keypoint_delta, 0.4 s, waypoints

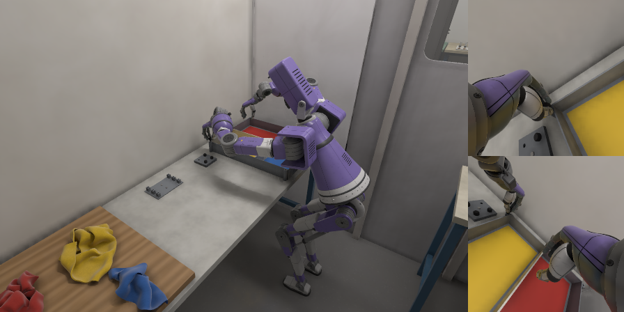R 74 768 1730, 0 100 0, -92 0 40, 39, tips 15 20 125, 21 74 126, 4 74 126, -13 75 122. L -167 858 1629, 0 100 0, 79 0 -61, 10, tips 15 -35 124, 21 -57 125, 3 -61 126, -13 -53 122. Base. Camera 1760, -1 52 85, 100 2 0

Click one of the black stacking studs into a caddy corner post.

R500500500496500502504500498t500500500i499500500m500500500r500499500 L499506500492501506508501494t502477491i499512495m501510496r500500500 B500500500
